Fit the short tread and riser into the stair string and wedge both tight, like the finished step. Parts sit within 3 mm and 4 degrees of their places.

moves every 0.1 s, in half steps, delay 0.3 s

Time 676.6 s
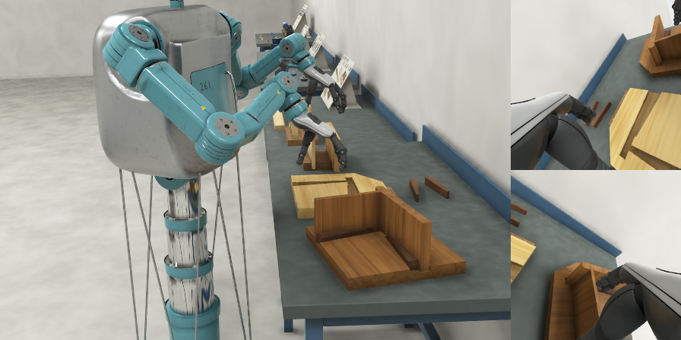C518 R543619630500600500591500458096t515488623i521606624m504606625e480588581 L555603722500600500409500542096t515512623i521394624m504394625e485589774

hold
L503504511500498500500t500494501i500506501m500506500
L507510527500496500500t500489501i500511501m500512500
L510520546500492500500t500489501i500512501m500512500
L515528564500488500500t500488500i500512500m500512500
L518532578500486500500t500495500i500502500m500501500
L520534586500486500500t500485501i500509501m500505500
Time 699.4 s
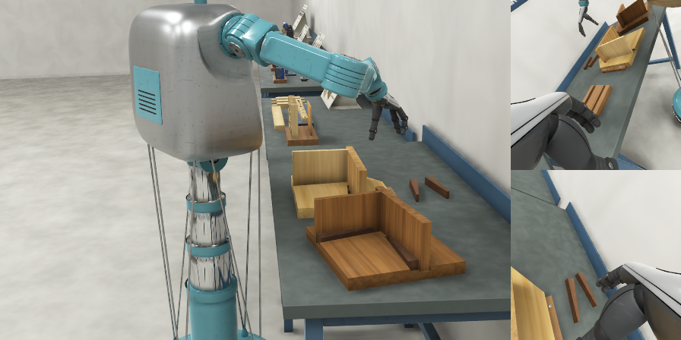C518 R599617694500600500582500557096t515488623i521606624m504606625e554559606 L481618838500600500414500551052t516487624i521420625m504420625e411584811

B506515560
B505514555
B505512549
B504511543
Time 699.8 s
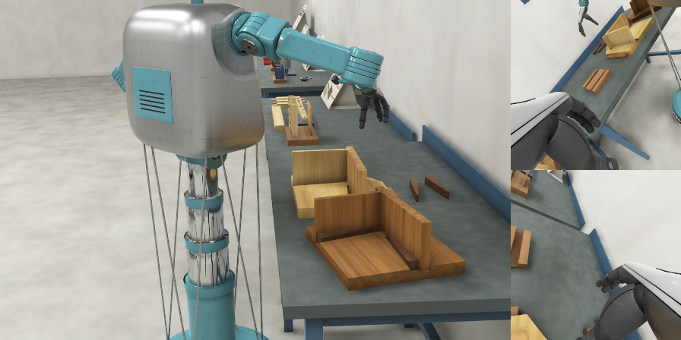C518 R594617735500600500567500574096t515488623i521606624m504606625e572559644 L447618848500600500404500529052t516487624i521420625m504420625e381584805

B504509537
B503507531
B502506524
B502505517
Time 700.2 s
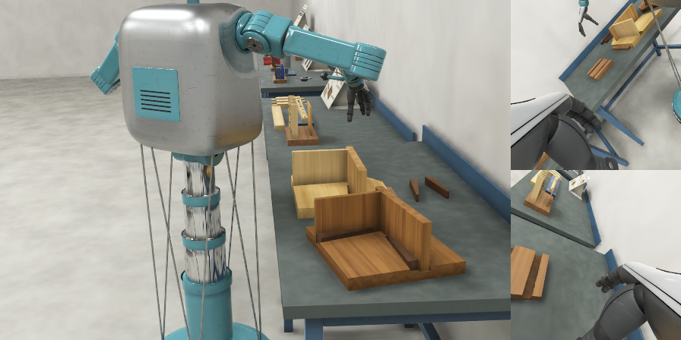C518 R587617758500600500556500583096t515488623i521606624m504606625e578559665 L425618850500600500401500516052t516487624i521420625m504420625e366584798

B501502510
hold
hold
hold
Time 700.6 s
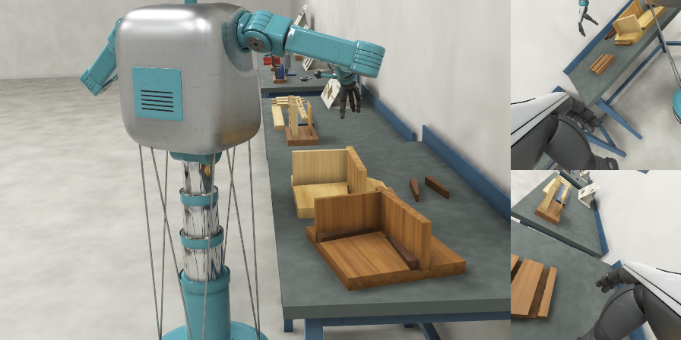C518 R582617767500600500552500586096t515488623i521606624m504606625e579559674 L416618850500600500401500510052t516487624i521420625m504420625e361584795

hold
hold
hold
hold
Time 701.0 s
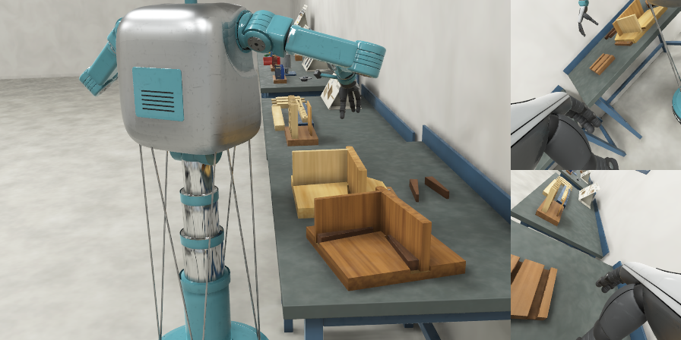C518 R583617767500600500552500586096t515488623i521606624m504606625e579559674 L417618849500600500401500510052t516487624i521420625m504420625e361584795

R513508491498506499500t500503501i500497501m500496500
R528516481497512497500t500509501i500491501m500491500
R546524469495518496500t500511501i500489501m500488500
R559530458495524496500t500511500i500488500m500488500
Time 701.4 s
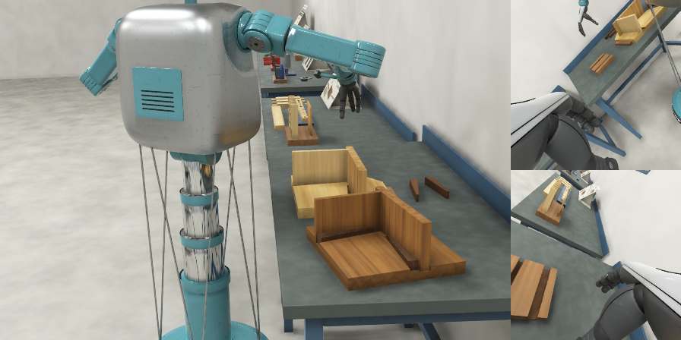C518 R583617767500600500552500585096t515488623i521606624m504606625e579559674 L417618849500600500401500510052t516487624i521420625m504420625e361584795

R570538449493530496500t500511500i500489500m500488500
R574542444493532496500t500512500i500489500m500488500
R576544442491532493500t500513500i500489500m500488500
R578546445491532493500t500509500i500496500m500498500
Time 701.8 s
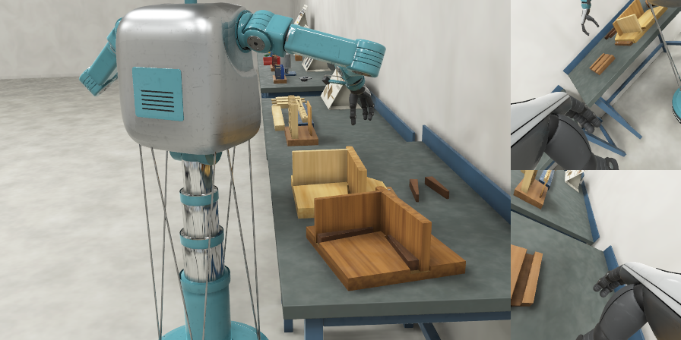C518 R596624758502600495567502574074t515502624i521591625m504591625e579558670 L417618849500600500401500510052t516487624i521420625m504420625e361584795

R579546447491534493500t500501500m500499500
R580546445491534493500t500502500i500498500m500498500
R580544443491534493500t500509499i500492499m500495499
R578544443491532493500t500501500i500498500m500498500
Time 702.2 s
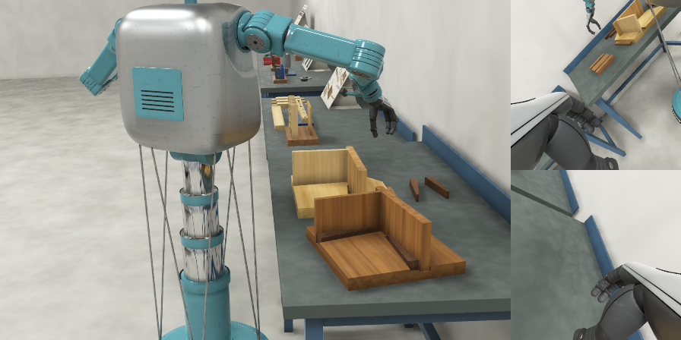C518 R613634746504599488583503556055t515513624i521582626m504583625e578560670 L417618849500600500401500510052t516487624i521420625m504420625e361584795

R580542445491532493500t500505500i500497500m500498500
R577542447491532493500t500497500i500502500m500500501
R571538453491530493500t500498500i500501500e498528537
R563534459493526496500e499524541
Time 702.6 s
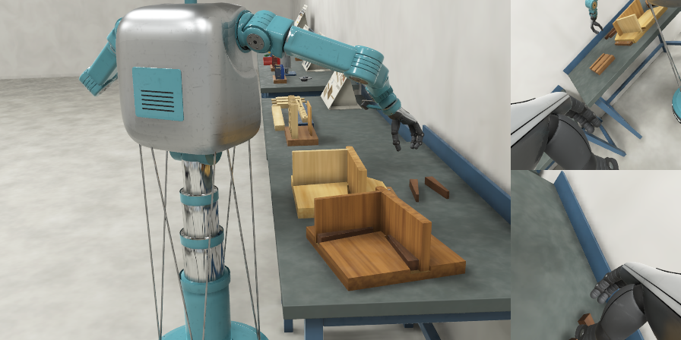C518 R630643733504598481594503533048t515516624i521578625m504580625e577565673 L417618849500600500401500510052t516487624i521420625m504420625e361584795

R548526470495518496500
R529518479497512497500
R513508491499506498500
R505502497
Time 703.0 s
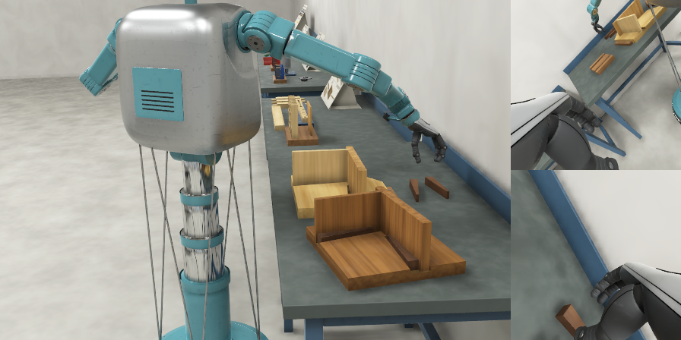C518 R643650725502597476599502516049t515515624i521579625m504580626e577569679 L417618849500600500401500510052t516487624i521420625m504420625e361584795

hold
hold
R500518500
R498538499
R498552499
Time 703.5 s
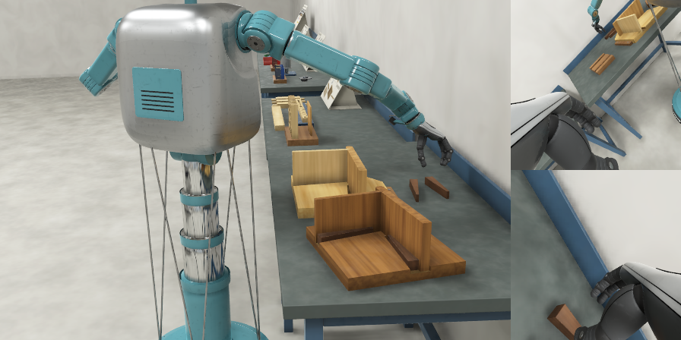C518 R645651723503597475599500512050t515515624i521579625m504580626e577571682 L417618849500600500401500510052t516487624i521420625m504420625e361584795

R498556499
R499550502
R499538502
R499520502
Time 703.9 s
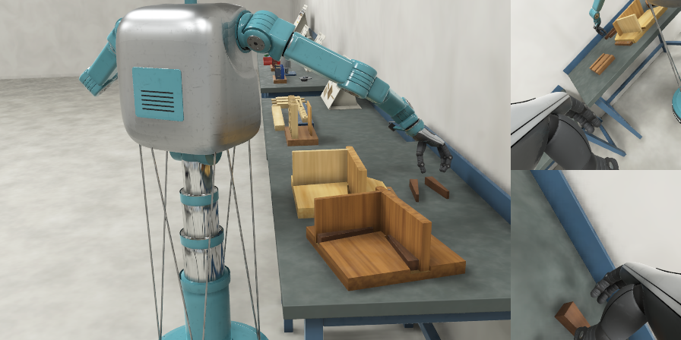C518 R645658723502597474599501512050t515515624i521579625m504580626e575575686 L417618849500600500401500510052t516487624i521420625m504420625e361584795

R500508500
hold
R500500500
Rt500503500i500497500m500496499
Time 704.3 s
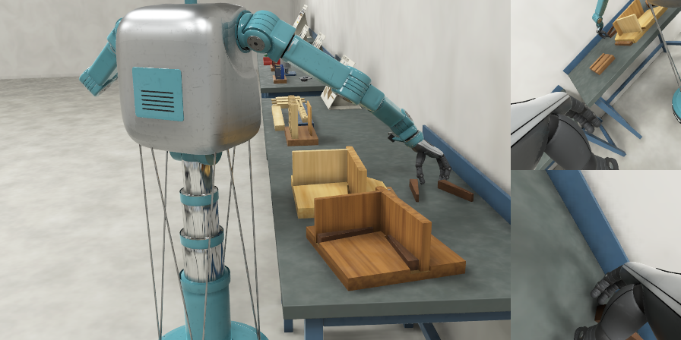C518 R645667723503597474599501512050t515515624i521579625m504580626e572580692 L417618849500600500401500510052t516487624i521420625m504420625e361584795

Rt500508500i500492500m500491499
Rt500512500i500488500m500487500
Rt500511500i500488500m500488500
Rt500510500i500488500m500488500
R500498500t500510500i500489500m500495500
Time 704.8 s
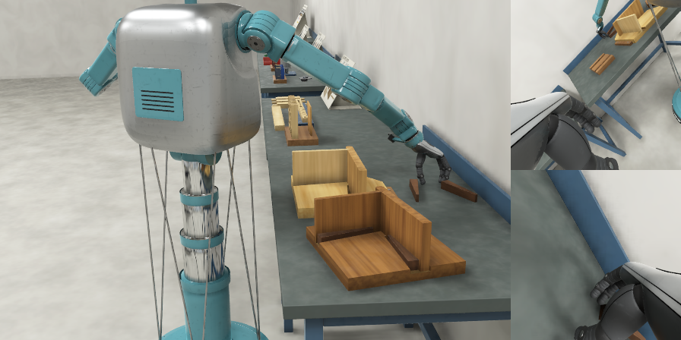C518 R645667723503597475599500512041t515519624i521575625m504574625e572580692 L417618849500600500401500510052t516487624i521420625m504420625e361584795

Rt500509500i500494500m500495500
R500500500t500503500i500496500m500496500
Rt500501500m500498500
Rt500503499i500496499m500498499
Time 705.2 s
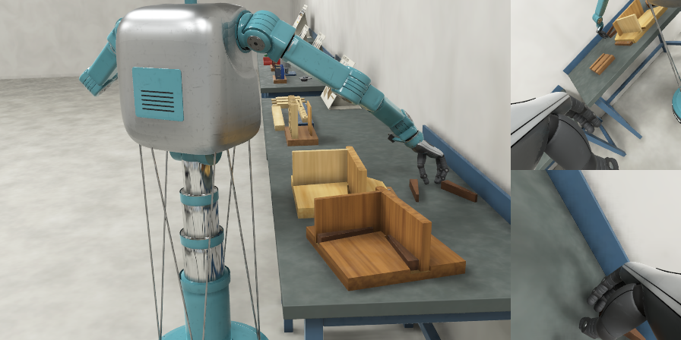C518 R645666723503597474599500512015t515531624i521560626m504562625e572580692 L417618849500600500401500510052t516487624i521420625m504420625e361584795

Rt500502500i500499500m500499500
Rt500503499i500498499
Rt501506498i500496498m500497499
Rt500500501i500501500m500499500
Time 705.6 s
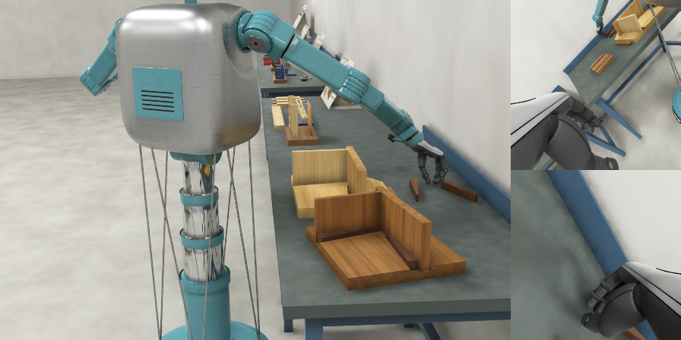C518 R645667723503597474599500512007t515536624i521556625m504559625e572580692 L417618849500600500401500510052t516487624i521420625m504420625e361584795

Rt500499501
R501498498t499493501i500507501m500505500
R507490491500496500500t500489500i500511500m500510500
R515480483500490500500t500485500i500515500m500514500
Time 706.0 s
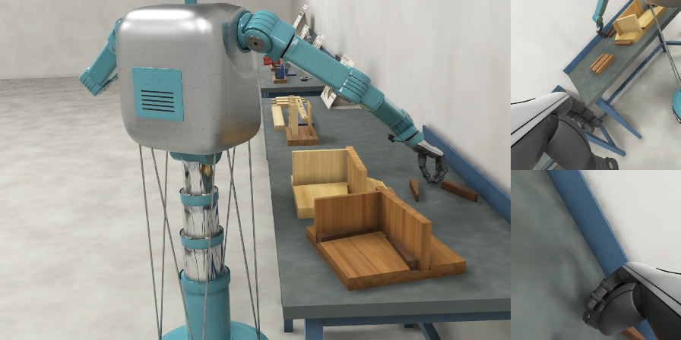C518 R645667723503597475599500512003t516538624i521555624m504557625e572580692 L417618849500600500401500510052t516487624i521420625m504420625e361584795

R522466473500484500500t500482500i500518500m500518500
R527456464500478500500t500481500i500518500m500518500
R528452460500478500500t500483500i500516500m500516500
R527456464500480500500
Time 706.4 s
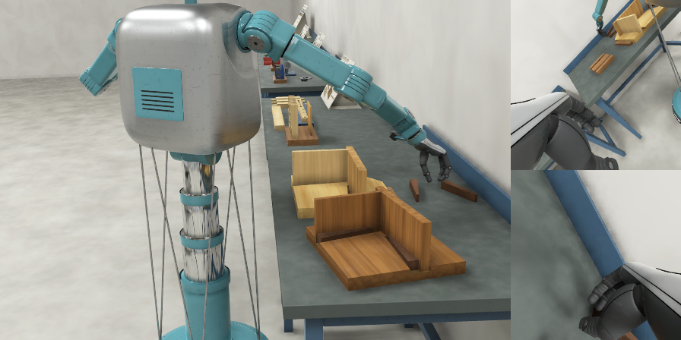C518 R648662720505597475598500519033t515523624i521571625m504571625e574577687 L417618849500600500401500510052t516487624i521420625m504420625e361584795

R520466474500484500500
R513476483500488500500m500502500
R507488491
hold
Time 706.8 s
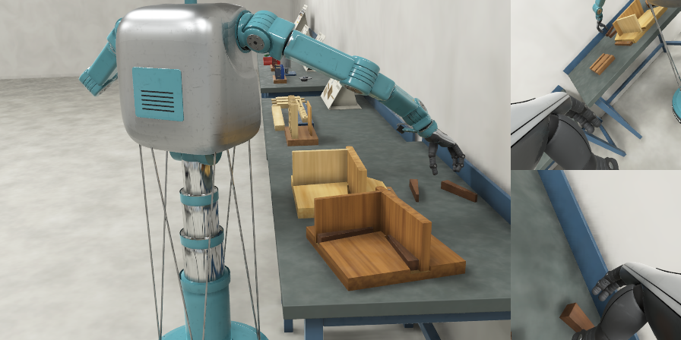C518 R653654713508596475595500532064t515507625i521586625m504586625e576571679 L417618849500600500401500510052t516487624i521420625m504420625e361584795

hold
R500516500t500506500i500494500m500494500
R500536500t500512500i500488500m500489500
R499552502t500512500i500487500m500488500
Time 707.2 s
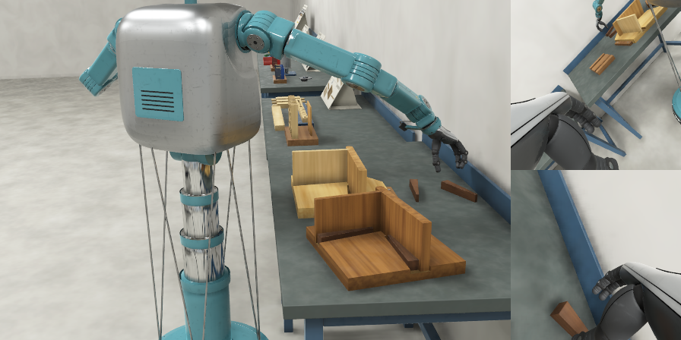C518 R654652711509597476593500536066t515506624i521587625m504587625e577569676 L417618849500600500401500510052t516487624i521420625m504420625e361584795

R499556502t500511500i500488500m500488500
R499550502t500510500i500488500m500488500
R500538500t500509500i500489500m500488500
R502520501t500510500i500488500m500488500
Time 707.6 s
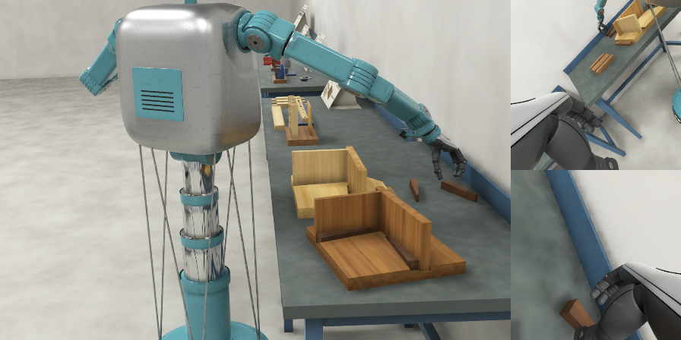C518 R654660711509597476593500536045t515517625i521576625m504576625e575573681 L417618849500600500401500510052t516487624i521420625m504420625e361584795

Rt500511500i500495500m500493500
Rt500508500i500495500m500495500
Rt500504499i500497499m500499499
Rt501509497i499493498m500497498
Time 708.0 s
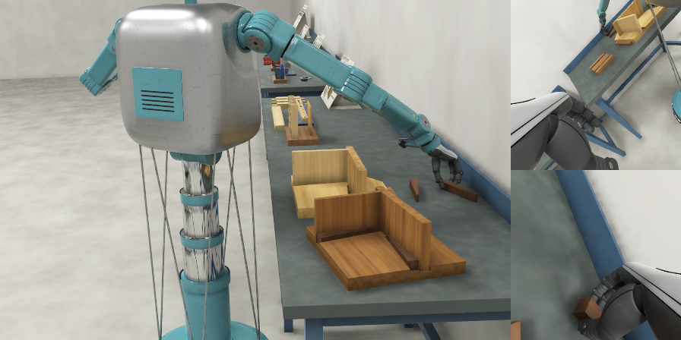C518 R655667711509597476593500536021t515527625i521563626m504562626e573579690 L417618849500600500401500510052t516487624i521420625m504420625e361584795

Rt501515495i499489496m500495497
Rt501516495
Rt501517495i500488496m500493498
R500488500
R500466500
